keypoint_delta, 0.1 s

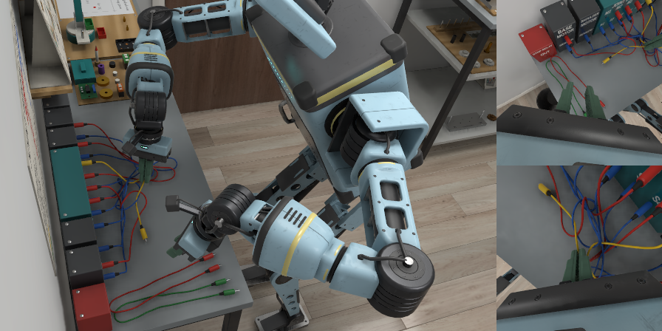R -133 1050 924, -4 98 -21, -98 0 20, 2. L -29 935 641, -46 87 18, 38 1 93, 23. Base. Camera 1110, 9 72 69, 99 -13 0

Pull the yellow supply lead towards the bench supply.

R500499502496499500505499499 B500500500
